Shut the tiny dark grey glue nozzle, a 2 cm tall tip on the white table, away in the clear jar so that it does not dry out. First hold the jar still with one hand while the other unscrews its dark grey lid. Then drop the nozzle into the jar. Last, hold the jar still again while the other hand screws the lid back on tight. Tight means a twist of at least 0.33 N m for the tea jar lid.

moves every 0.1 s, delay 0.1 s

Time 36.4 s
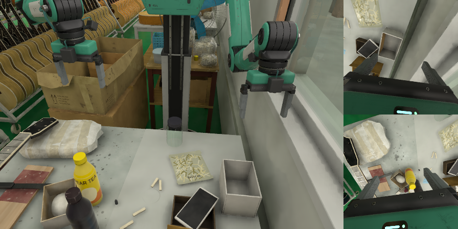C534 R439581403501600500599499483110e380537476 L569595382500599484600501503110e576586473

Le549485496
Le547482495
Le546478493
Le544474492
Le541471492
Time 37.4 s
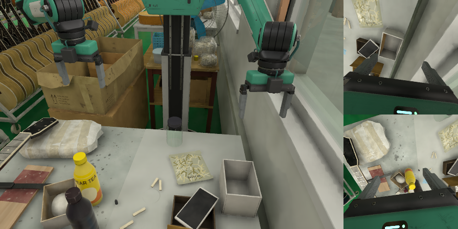C534 R439581403501600500599499483106e380537476 L568595382500599484600501503110e604576470

R501499501500500500484 L498499500499500501500
R503498503 L475494481487498511500
R506497504500502500500 L445488459473496523500
R510496506499503500500 L433495467474490530500
R514496508499504500500 L438509490485483534500
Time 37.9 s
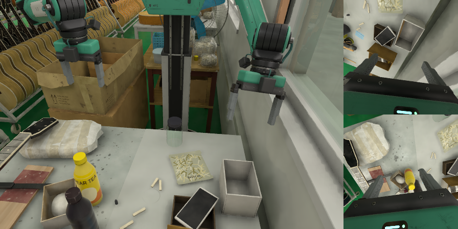C534 R441580404501600500598499481090e381538476 L553592371479590461597524504110e598580471

R519494510500505500500 L449518512497479535500
R524492511500506500500 L457521525505478535500
R530491514500507500500 L466523534511481532500
R534491516500509500500 L473525540515485529500
R537490516500510500500e515495486 L477518541515490528500
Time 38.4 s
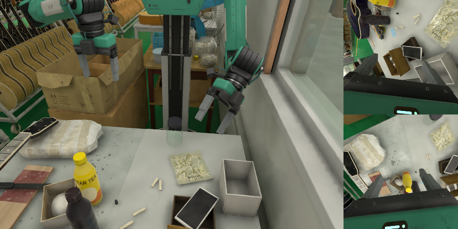C534 R453577410501600500596499470090e384539473 L529603381447570451559571538110e577596492

R538490516500510500500e514488484 L479508540512495528500
R537489517500509500500e514484483 L484500542512500527500
R537490518500509500500e516487483 L489497546514503525500
R538489518500510500500e518490484 L496492549516506523500
R538490517500510500500e520487483 L501488550518508521500
